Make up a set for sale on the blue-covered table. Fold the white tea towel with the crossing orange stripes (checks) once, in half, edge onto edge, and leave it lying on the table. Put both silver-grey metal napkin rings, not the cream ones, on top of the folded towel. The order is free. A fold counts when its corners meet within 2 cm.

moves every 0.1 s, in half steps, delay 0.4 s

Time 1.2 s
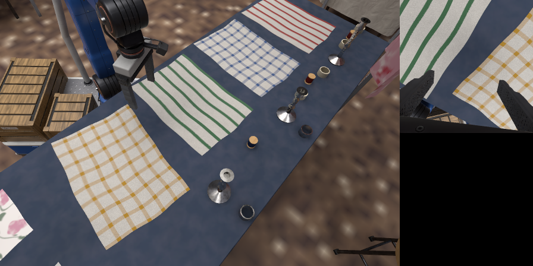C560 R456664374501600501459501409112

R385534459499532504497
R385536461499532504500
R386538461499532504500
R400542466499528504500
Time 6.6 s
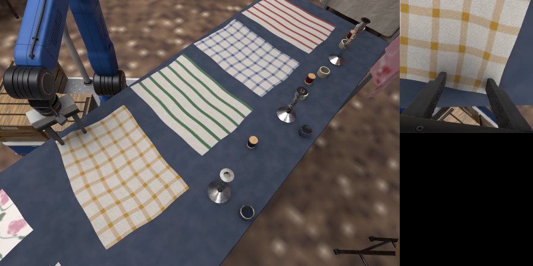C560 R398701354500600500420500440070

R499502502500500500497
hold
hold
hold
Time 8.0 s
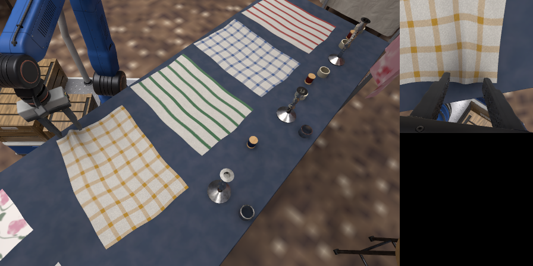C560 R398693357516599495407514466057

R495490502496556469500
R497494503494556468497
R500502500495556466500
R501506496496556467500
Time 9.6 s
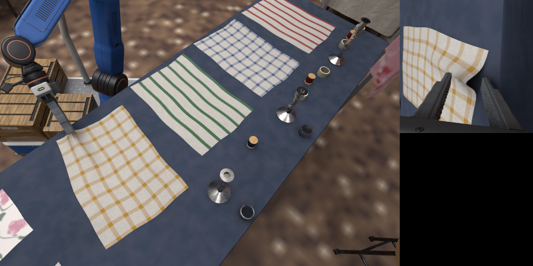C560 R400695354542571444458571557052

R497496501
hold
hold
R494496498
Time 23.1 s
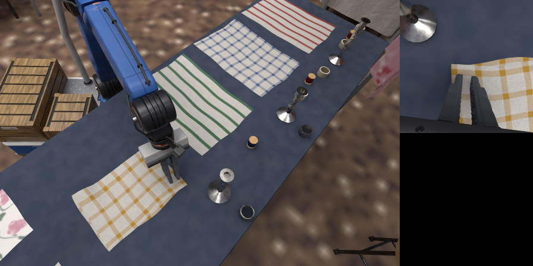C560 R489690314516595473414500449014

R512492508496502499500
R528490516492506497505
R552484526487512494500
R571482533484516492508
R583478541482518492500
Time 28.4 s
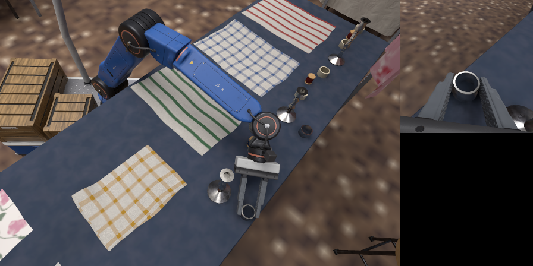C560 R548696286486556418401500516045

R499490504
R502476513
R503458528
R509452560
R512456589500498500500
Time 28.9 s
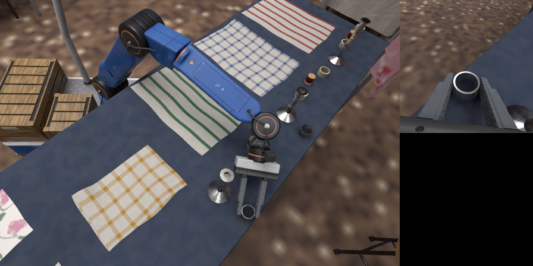C560 R548696286487556418401500516045

R514464608500496500500
R506468608501496498500
R484474604500496500500
R456478597500496500500
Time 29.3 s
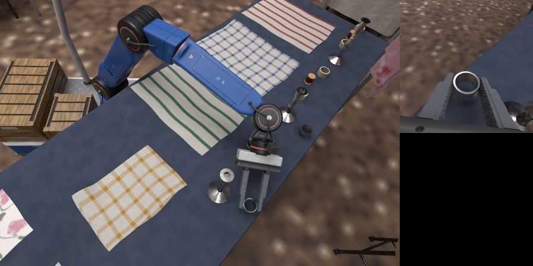C560 R550689295487556418401500515045

R427482579502494501500
R407488557
R394492533503496499500
R389496515502496501500
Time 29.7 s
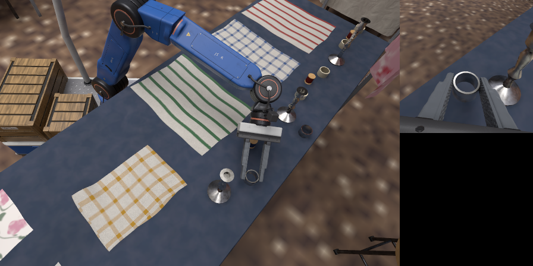C560 R549684316490555417401500512045

R386496495
R388498481502498501500
R391498467
R393498459
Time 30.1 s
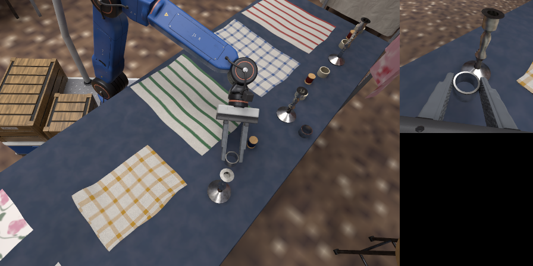C560 R530683327493555417400500508045

R396502452
R398500446498500499500
R400500445
R400500445
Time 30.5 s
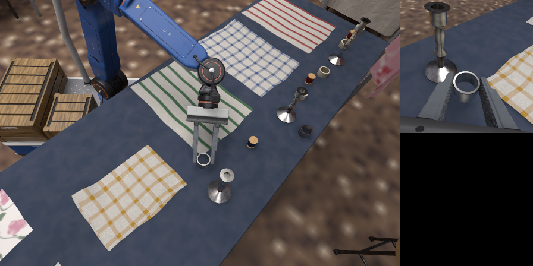C560 R508684322495556417400500506045

R400500445
R400500445500500500500
R401500443
R403502444
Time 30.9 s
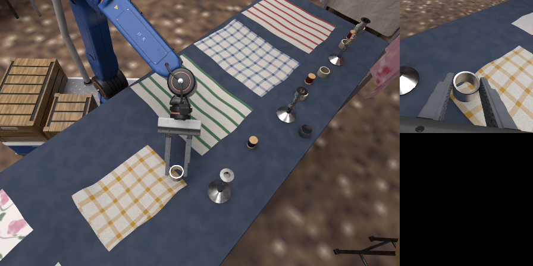C560 R487685311495556417400500506045

R409508450
R422516456
R445530471
R468538483
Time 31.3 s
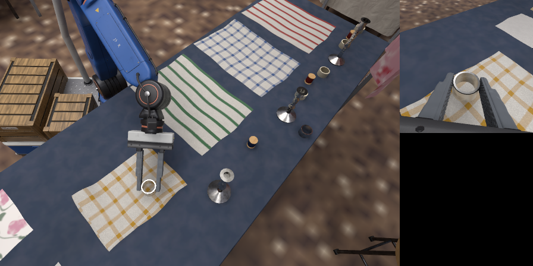C560 R466686299496556417400500505045

R485532495
R494518500
hold
R499498502
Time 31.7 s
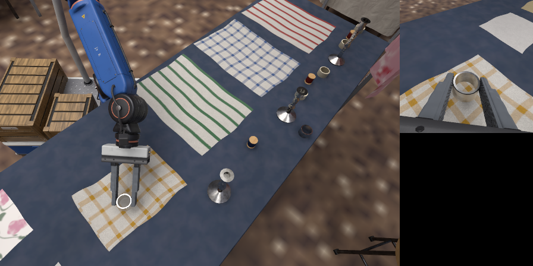C560 R452692291496556417400500506045

hold
R497496501
hold
hold
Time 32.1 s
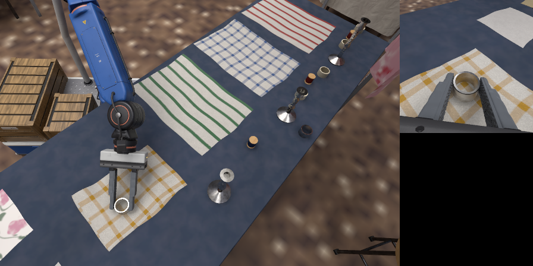C560 R451696290495556417400500506045

R499496502500500500527
hold
hold
R497494501
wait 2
R498486506
R499466515
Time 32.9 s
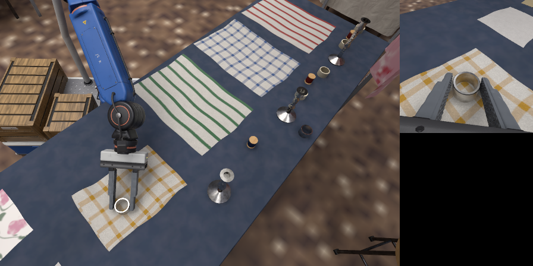C560 R452696290495556417400500506072

R506446527500498500500
R517438537502494501500
R545446549506486502500
R581462561511474504500
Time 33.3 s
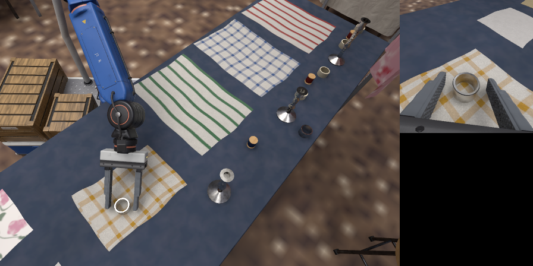C560 R451693291495556417400500506072

R605476570515466505500
R616480575518464504500
R619484579520462505500
R621484579520460505500
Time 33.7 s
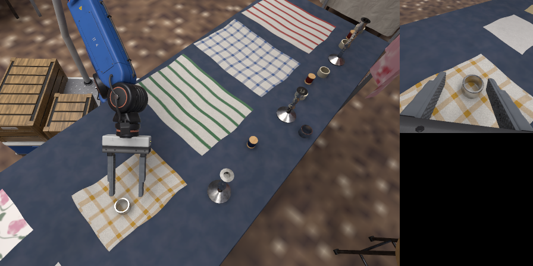C560 R461683301502559420400498496072

R622484577520460505500
R622484575520460505500
R623486574520460505500
R624488570520460505500
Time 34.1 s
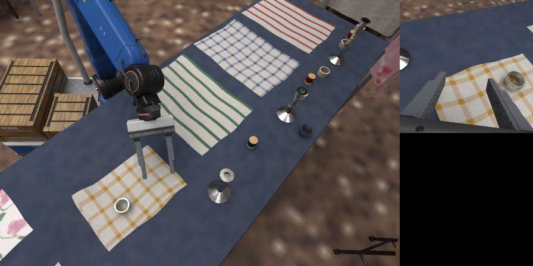C560 R485680316519570431405496470072

R625488566515454501500
R629488561506448496500
R629486556501442492500
R630488553499442491500
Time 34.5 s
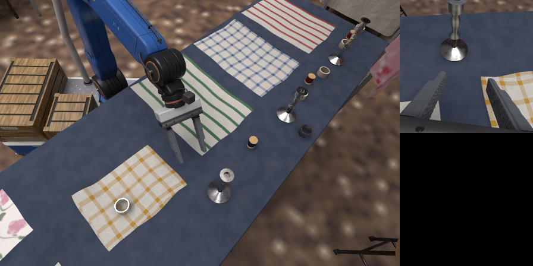C560 R511678331532579448416498445072

R629490548497442490500
R628490546497442490500
R623492542497440490500
R617496540497440490500
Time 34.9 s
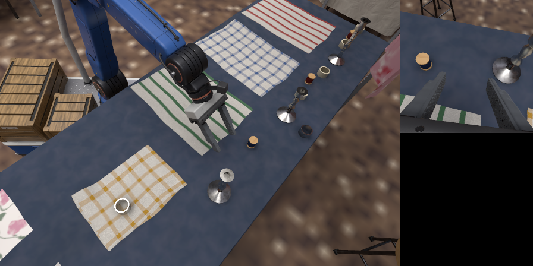C560 R538676342551579466443501418072

R607500539498442489500
R597502537499444489500
R590506533499456491500
R588510528499474491500
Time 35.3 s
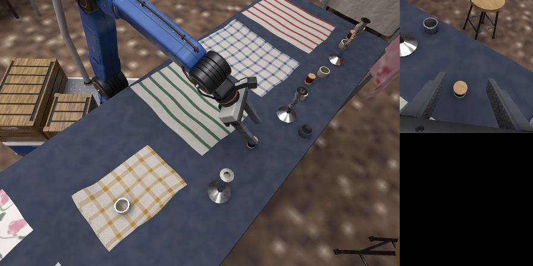C560 R560675350564576485477501403072

R586514527501490492500
R583520524503496492500
R580530525501496492500
R577536522501496492500
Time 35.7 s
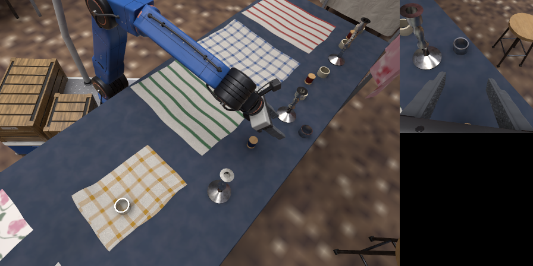C560 R583677358569572508512500401072

R568534523501496492500
R556528517501496492500
R536512512
R515504505
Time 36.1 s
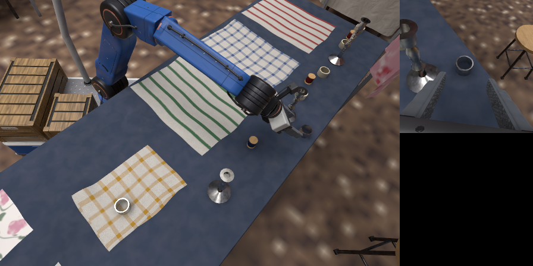C560 R600684363572568511515500401072

hold
hold
hold
R506508502
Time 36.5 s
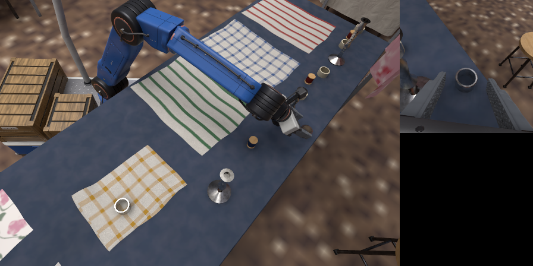C560 R609689365574566513517500402072

R514520503
R520526503
R522522503
R521520505
R519516506
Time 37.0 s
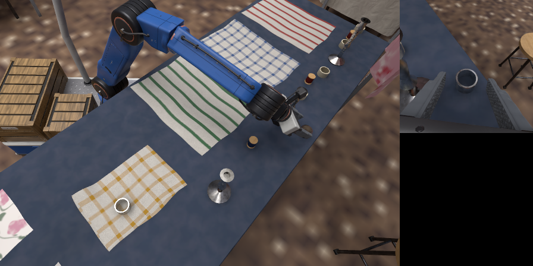C560 R610690365574566513517500402072

R511506506
hold
hold
hold
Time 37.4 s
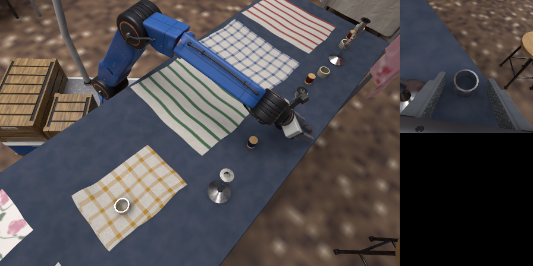C560 R614696365574566513517500402072

R497494501500500500460
R497494501500500500460
R499494502500500500460
hold
R499496502500500500460
R497496501501500498490
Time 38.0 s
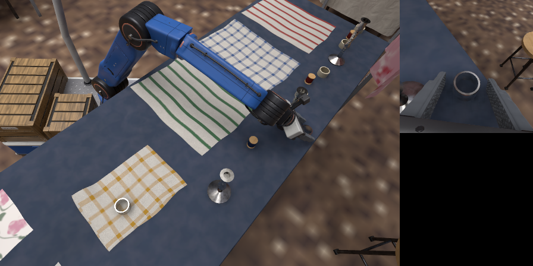C560 R615697366574566513517500402072

R497496501501500498490
R497496501500500500490
hold
hold
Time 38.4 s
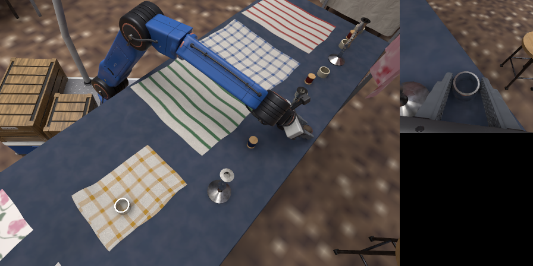C560 R616696366574566513517500402050

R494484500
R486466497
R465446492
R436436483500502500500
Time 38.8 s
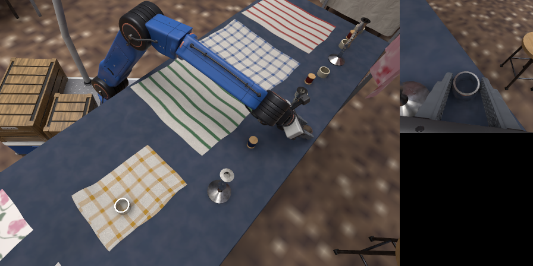C560 R615697366574566513517500402050

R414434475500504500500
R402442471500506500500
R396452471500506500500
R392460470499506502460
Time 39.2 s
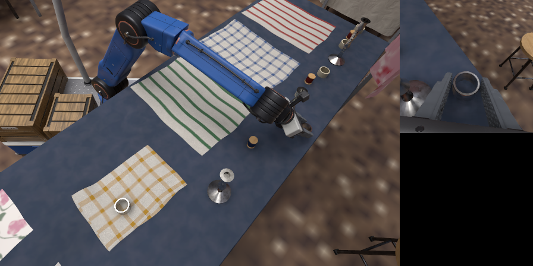C560 R611690364574565513517500401051

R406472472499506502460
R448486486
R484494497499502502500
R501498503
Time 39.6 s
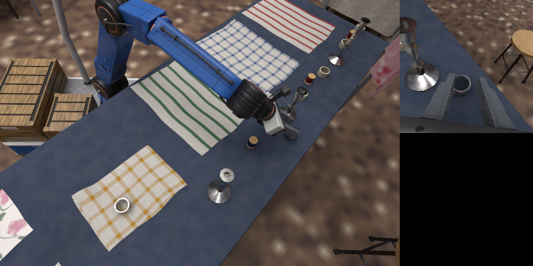C560 R588679357575565510512500401040

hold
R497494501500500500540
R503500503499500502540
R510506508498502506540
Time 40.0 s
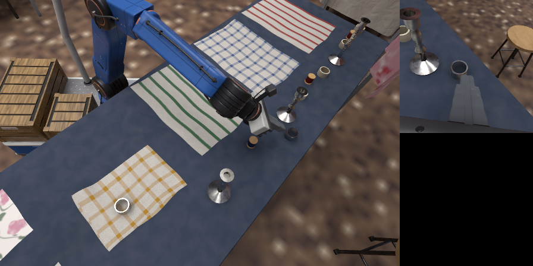C560 R581677355575566508510500401000

R517514512499502508540
R519516513499502510540
R521518512499502510540
R521514513499502510533
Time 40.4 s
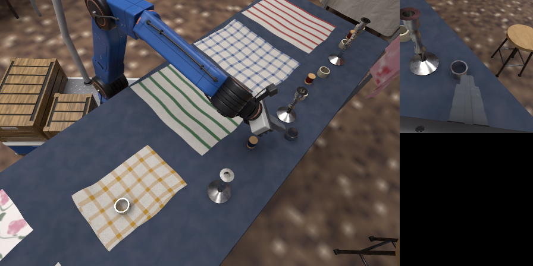C560 R582678356574567508510500401000

R521516513500502513500
R521518512500504513500
R521518513499504510500
R519516513499502510500
